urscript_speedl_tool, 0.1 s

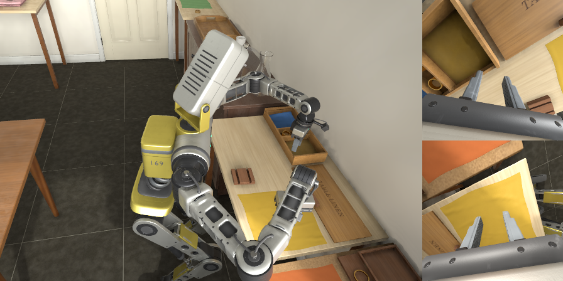R 307 823 574, 0 100 0, -100 0 -1, 40. L 429 831 963, 0 100 0, -57 0 -82, 40. Base. Camera 936, 4 65 76, 100 -6 0

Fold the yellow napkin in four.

speedl(in_tool([0.016, -0.035, 0.049, -0.01, 0.00, -0.23]), a=5) # right
rq_move(162) # right
speedl(in_tool([0.042, 0.207, 0.022, 0.02, 0.00, 0.72]), a=5) # left
rq_move(163) # left
set_base([0.000, 0.000, 0.00])
